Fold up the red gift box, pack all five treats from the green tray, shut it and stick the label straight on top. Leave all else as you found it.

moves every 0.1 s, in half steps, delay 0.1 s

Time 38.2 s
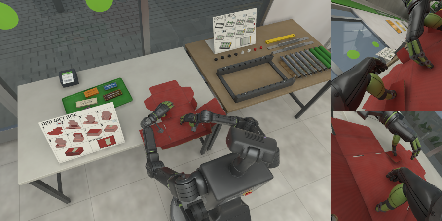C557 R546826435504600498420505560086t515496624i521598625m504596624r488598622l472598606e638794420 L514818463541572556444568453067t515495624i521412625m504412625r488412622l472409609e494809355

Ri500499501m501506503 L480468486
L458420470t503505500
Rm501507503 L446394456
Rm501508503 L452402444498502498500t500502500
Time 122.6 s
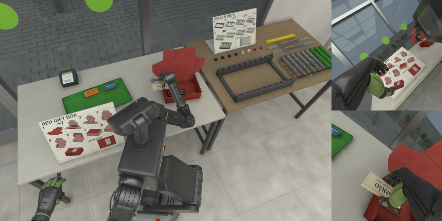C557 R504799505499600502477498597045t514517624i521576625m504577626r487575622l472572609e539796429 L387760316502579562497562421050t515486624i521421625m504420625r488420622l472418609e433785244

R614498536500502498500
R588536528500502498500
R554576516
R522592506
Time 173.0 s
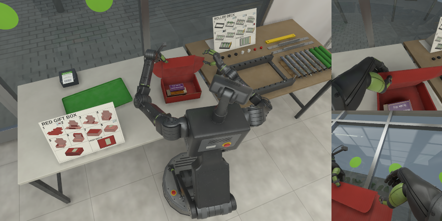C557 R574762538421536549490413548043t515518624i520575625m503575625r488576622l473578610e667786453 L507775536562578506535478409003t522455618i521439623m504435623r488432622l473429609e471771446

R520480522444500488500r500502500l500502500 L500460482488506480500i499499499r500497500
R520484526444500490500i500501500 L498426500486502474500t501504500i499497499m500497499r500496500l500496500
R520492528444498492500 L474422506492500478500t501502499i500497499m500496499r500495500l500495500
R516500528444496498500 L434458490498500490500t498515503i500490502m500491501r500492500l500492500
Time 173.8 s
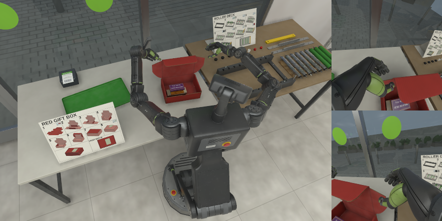C557 R582761549425566499480479596049t515515624i521579625m504579625r488579622l473581609e668755467 L490762533576565503528472408037t518477623i521426625m504424625r488422621l473420609e465765444

R510506522456498502500 L424512486534510494500r500498500e472522464
R504502508 L462506492
R504498500496500498500
hold
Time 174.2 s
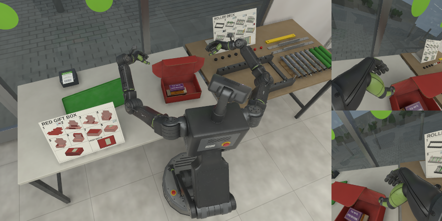C557 R583762553424561477478509597049t515515624i521579625m504579625r488579622l473581609e658752474 L474765531578561512522491403050t516486624i521420625m504420625r488419621l473417609e459769436

hold
hold
R498500498
R496500498 L502496496
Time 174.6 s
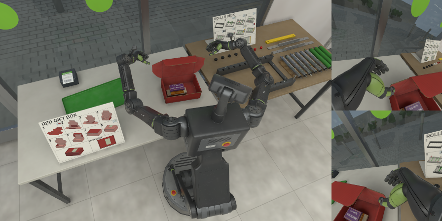C557 R584762553425562477478509597049t515515624i521579625m504579625r488579622l473581609e658751474 L474764531578561512522491403051t516486625i521420625m504420625r488419621l473417609e459769436

hold
hold
hold
hold
Re490516502
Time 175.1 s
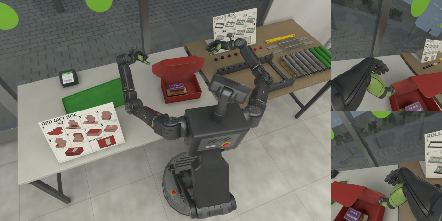C557 R583763553425562477478509597049t515515624i521579625m504579625r488579622l473581609e658752474 L475764531578561512522491403051t516486625i521420625m504420625r488419621l473417609e459769436

Re482530504
Re478534504
Re478530504
R500498496e476530504
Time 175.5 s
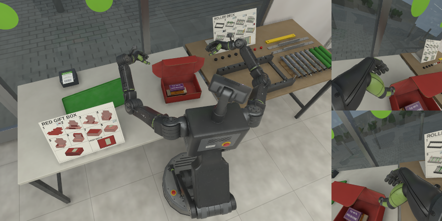C557 R584763553425562477478509597049t515515624i521579625m504579625r488579622l473581609e654758474 L475764531578561512522491403051t516486625i521420625m504420625r488419621l473417609e459769436

Re472532504
hold
hold
hold
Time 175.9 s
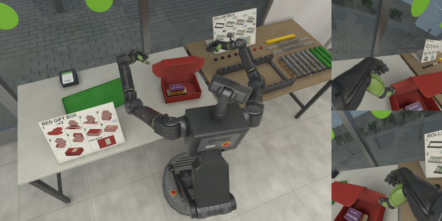C557 R583763553425562477478509597049t515515624i521579625m504579625r488579622l473581609e651762475 L475764531578561512522491403051t516486625i521420625m504420625r488419621l473417609e459769436

R478530490498500500500 L530528502t500499500r500503500l500503500
R452564480496502500500t500506500i500494500m500494500r500494500l500495500 L556558506498502498500t500492499i500503500m500501500r500506500l500506500
R438580476496502500500t500512500i500488500m500488500r500488500l500489500 L568576512494502498500t499494500i500505500m500504500r500504500l500503500
R440568480496502500500t500505500i500495500m500495500r500495500l500496500 L560568512m500505500r500505500l500504500
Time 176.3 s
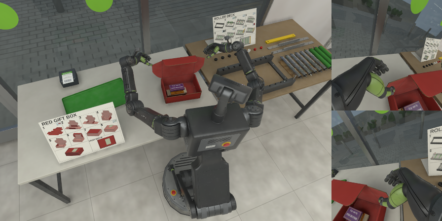C557 R579770551425562477479510597047t515516624i521578625m504578625r488578622l473580609e650766474 L480770532579561511521490403048t516484624i521421625m504420625r488422621l473420609e461774436

R462540488t500504500i500495500m500495500r500494500l500496500 L540540506498500500500t500497500i500505500m500505500r500505500l500504500
R486510496t500503500i500495500m500495500r500494500l500496500 Lt500497500i500505500m500505500r500505500
Rr500494500l500496500 Lt500496500i500505500m500505500r500505500l500504500
Rt500504500i500494500m500495500r500494500l500495500 Lt500497500i500505500m500505500r500505500l500504500
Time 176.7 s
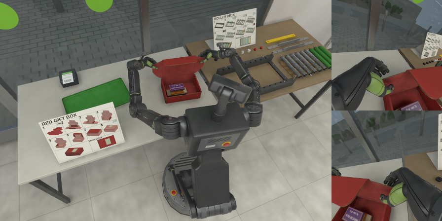C557 R570779549424561476480512597028t515524625i521567626m504567625r488567622l473571610e647771473 L489780534579561510521488403035t515478624i521428625m504427625r488429621l473425609e464779436

Rt500505500i500494500m500495500r500494500l500495500 L500500498t500496500i500505500m500505500r500505500l500504500
Rt500505500i500494500m500495500r500494500l500495500 Lt500496500i500505500m500505500r500505500l500504500
Rt500505500i500494500m500494500r500494500l500494500 L500498498t500496500i500505500m500505500r500505500l500505500
R500498498t500505500i500494500m500494500r500494500l500494500 Lt500496500i500505500m500505500r500505500l500505500
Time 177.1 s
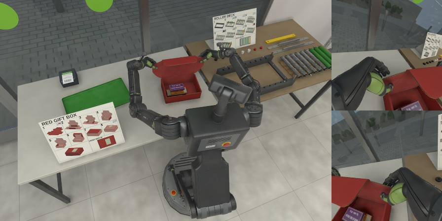C557 R570779549424561476480512597017t515529625i521561626m504562626r488560622l473566610e647771473 L489780534579561510521488403026t515474624i521434625m504433625r488434621l473430609e464779436

Rt500505500i500494500m500494500r500494500l500494500 Lt500496500i500505500m500505500r500505500l500505500
Rt500505500i500494500m500494500r500494499l500494500 Lt500496500i500505500m500505500r500505500l500505500
R502498498t500505500i500495500m500494500l500494500 Lt500496500i500506500m500505500r500505500l500505500
Rt500505500l500494500 Lt500495500i500506500m500505500r500505500l500505500
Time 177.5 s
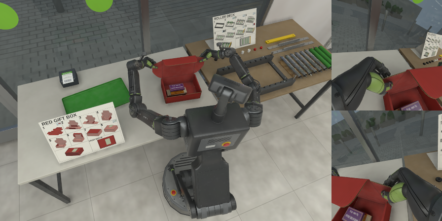C557 R570779549424561476480512597004t515535625i521554626m504554626r487553622l472559610e647771473 L489780534579561510521488403015t515470624i521440626m504439625r488441622l473436609e464779436

Rt500502499i500497499m501499499r500499500l500494499 Lt500497500i500506500m500505500r500505500l500506500
Rt501515494i499491496m501496497r500498499l500494499 Lt500501500i500506500m500505500r500505500l500506500
R502498498t503529486i498484492m501492495r501496498 Lm500505500r500504500l500506500
Rt505537479i497479489m501489494r501495498 Lt500496499i500503499m500501500
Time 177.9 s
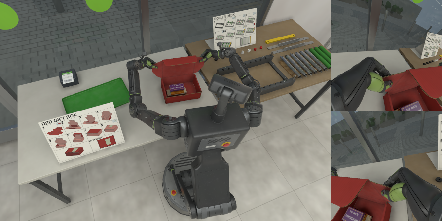C557 R570779549424561476480512597000t516537624i521551626m504552625r487552622l472551609e647771473 L488780534579561510521488403006t515467625i521447626m504445625r488447622l473443610e464779436

R504496494500510500500l501499500 L502496492500490500500t501482495i500509496m500503498
R506494486500528500500t504535481l501498500 L504496484500472500500t503470488i499515493m500506496
R504494478500540500500 L508494476500460500500t505463481i498520489m500509495r501506497l500504500
R502492476500544500500l501498499 L508494476500456500500t504466482i498521489r501508496
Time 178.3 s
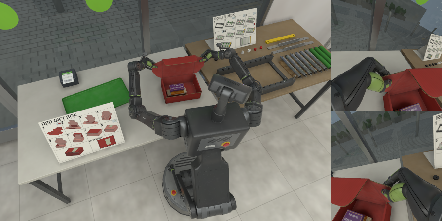C557 R570779549423562483489512599000t516539624i522551625m506551625r488551621l472550609e651773471 L489780533578561517530488405000t515462624i521450625m504448624r487448622l473447610e463782432

R498494476500546500500 L508494478500454500500t505466482i498523488
R496494478498546502500 L510496480500454498500i498522489
R494496478498546502500 L514498480500456498500m502508496
R492494476500546502500 L518500482500456498500
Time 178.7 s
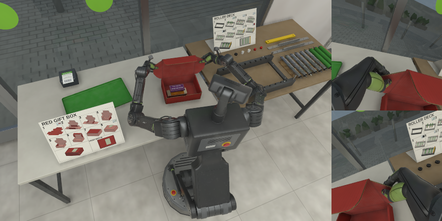C557 R570779545422562510521511597000t516539624i522550625m506551625r488550621l473549609e655775468 L490779529567561542560488421000t515462624i521451625m503449624r487448622l473450610e462788425

R490494476500546502500 L520498482500454498500
R490496478498546502500 L520498484498454498500
R488496480498546502500 L522498486498454498500
R484496482500546502500 L522498488500454498500
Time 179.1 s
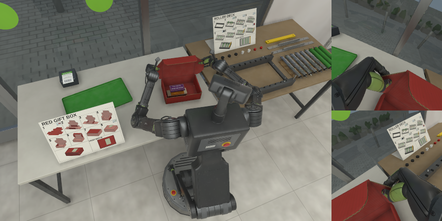C557 R569778542430562535552511585000t516539624i522550625m506550625r488550621l473549609e650780468 L492779526550561561582489444000t515462624i521451625m505449624r487449621l472451610e467793425

R484498478506534498500t502519493i498490496m499495498r500498499l500499500 L524500486504466504500t502481492i499511495m500504498r501503499
R486502470514512490500t500501500i500501500m500499500r500499500l499500500 L526502480508490514500t500499500i500499500m500500501r500501500
R486502464514492488500t500498500i500502500m500502500r500502500l500502500 L530502476508508518500t500502500i500498500m500498500r500498500l500498500
R480498460508484492500t500496500i501503500m501504500r500505500l500505500 L534498478504516510500t500504500i500497500m500496500r500496500l500496500
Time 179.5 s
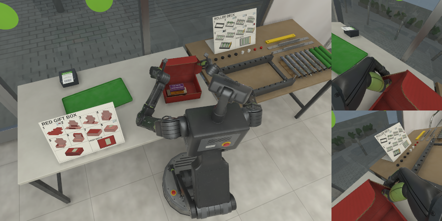C557 R567778538442561553570505571000t516538624i522552626m505551625r488550621l473549609e641782470 L496779523532561573593495464000t515462624i521449626m505449624r487449622l473451610e473796427

R474496462502480498500t500499499i500498499m500501499r500502500l500502500 L536496480500520502500t500502500i500501499m500499499r500498500l500497500
R472496466500476500500t500498500i500498499m501502500r500503500l500503500 L536496478500524500500t500503500i500501499m500498500r500497500l500497500e486496488
R474494466498470500500t499488500i500508498m500513501r500512500l498515500 L534494478500530500500t500511500i500486499m500488500r500486500l499483500
R476492464498462500500t498474499i499519497m500527499r500525501l499527501 L536494476498538500500t499524499i500478497m500478501r500479500l500471500
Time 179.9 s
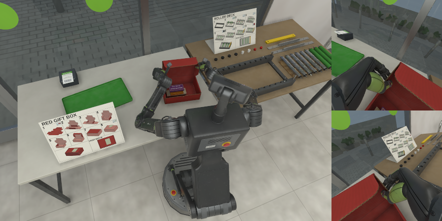C557 R564778531438561548561500579008t517534624i523560627m506555625r488553621l473552609e644783468 L502778518538561570588500453009t516467624i521440627m505446624r487446621l473447609e471797424

R484494466500456500500t498486499i499510497m498514499r500512501l500515500 L530494476498544500500t499512500i499492496m499488501r500488500l500489500
R494498470500452500500t499485499i498513496m498514499r500512500l500515500e556482484 L520494476500546500500t499515500i499488496m499484501r501486500l501486499
R514498484498450500500t500483500i498519496m499518500r500519500l500517499 L494498480500550500500t500518500i500482497m500478500r501482501l501483498
R544498506498446498500t500479501i498527497m499522501r500522501l499523496 L456504486498554500500t500521500i500476498m500477501r500473500l500476496
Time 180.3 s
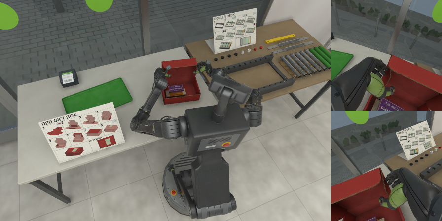C557 R561777524427562528536500593050t515515624i521582624m505576625r488572622l472574610e653781466 L508777513556561556571500429047t515485624i520419624m504427625r487427622l472427610e464795418

R562500526504446500500t500493501i499511499m500509500r500514500l501508499 L430506496502552500500t500504500i501490499m500493500r500491499l500491499
R564498534512450504500t500496500i500506500m500506500r500510499l501507497 L428502502512550500500t500504500i501493500m500493500r500491499l501494498
R558500534518456506500i502495503 L436502506520544502500i501501502m500495499l500496498
R550502534522462508500i502495503 L444502508524538502500i501503503
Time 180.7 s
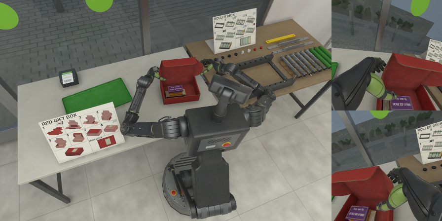C557 R571777526421561500498497600084t515499625i519603622m504594625r487594622l472592608e669773459 L497779511573560533539503408081t515500625i520399622m504408626r487407622l472406608e451787408

R546504534524466510500t500501500i501491503m499500500r500498500l500499500 L448504510526534502500t500501500i500509502m500500499r500502500l499500500
R546508532524466508500t500509501i500490502m500497500l500498501e486530496 L448504510526534504500t500491501i500512502m500504500
R548510530526466508500t500504500i500495500m500496500r500496500l500498501e468546502 L446502510526534504500t500496500i500505500r500504500l500501500
R526502538528464512500t500507501i500497500m500498500r500497500l499500500 L460496528530536500500t500497499i500502500m500504500r500503500
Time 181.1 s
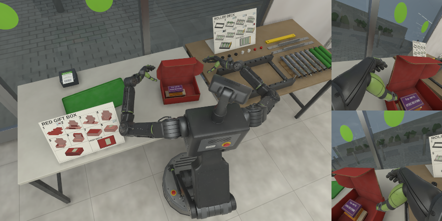C557 R581778533419558489473480594081t515499625i521595626m504596626r487596622l473594607e671774457 L485780513579557523514520403082t515502625i521406625m504404625r488405622l472406607e451786408

R488488554530462516500t501518500i500491501m500495500 L486488554534538498500t500499500i500502500m500502500
R464482556528466518500t500505500i500498500m500498500 L506484566532534496500t500487501i500508501m500505500
R466484544522474514500t500512499i500493500m500495500 L510488556526526496500t500499500i500499500m500501500
R474486534518478512500t499488499i500505499m500501500 L508492544522520498500t500503499i500497500m500499500
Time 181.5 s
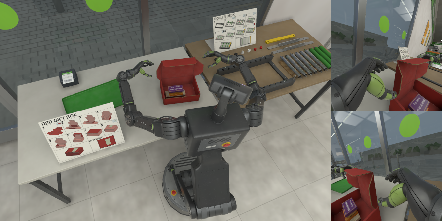C557 R581777544417552478453458578061t516514625i521587626m504591626r488593622l472594607e654779466 L481778523585551513489542410071t515496625i521411626m504409625r488407622l473410609e460784427

R476486528518480510500 L508490536520518498500m500498500
R484490516512488506500 L508492520512512500500
L504496506504504500500
hold
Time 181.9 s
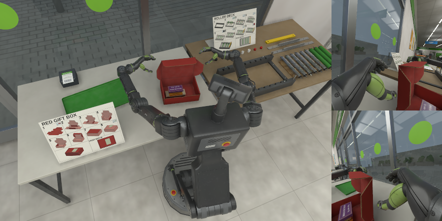C557 R576775550417548472447446565074t515503625i521592626m504592626r488593622l472594607e639772476 L483776531588547509479554419075t515498624i521408626m504408625r488407622l473410609e467772442

L502496496
R498498494 L504498496
R478500478500504500500 L524498496500504500500
R456500456500508500500 L548498494500508500500
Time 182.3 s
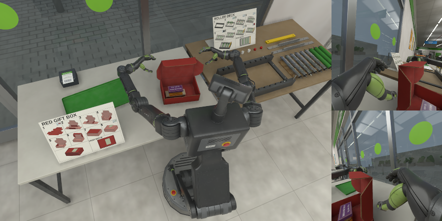C557 R576775550417549473447446565075t515502624i521592625m504592626r488593622l472594607e639772475 L483776531588547509479554419075t515498624i521408626m504408625r488407622l473410609e467772442

R454498446500508502500 L554496486500508500500
R462498450 L544496478
R468498458 L536496476
R470500464500500500500t501502500i500498500m500498500r500498500l500497501e510512488 L534498478t500496500i500501500m500502500r500502500l499500500
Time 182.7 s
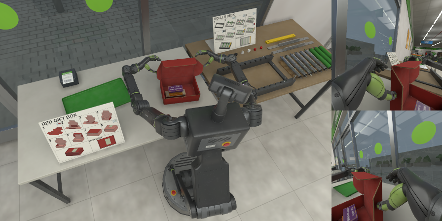C557 R566775540416548477450445567075t514501624i521592625m504592626r488593622l472594607e645784468 L494776528588548504475554420075t515499624i521408626m504408625r488407622l473410609e469781438

R466498472t501506500i500497500r500496500 L536498484i500504500m500504500r500504500
R460498476t502520500i500491501m500495500r500495500l500496502 L540498492500500500500
R472506472496506498500t502531497i500485500m500492499r500495500l500496501 L530506484496496502500t501494501i500501500m500501500
R496516462492512494500t503540493i500479499m500489499 L512516464492488502500t501487500i500503500m500502500r500504500l500499500
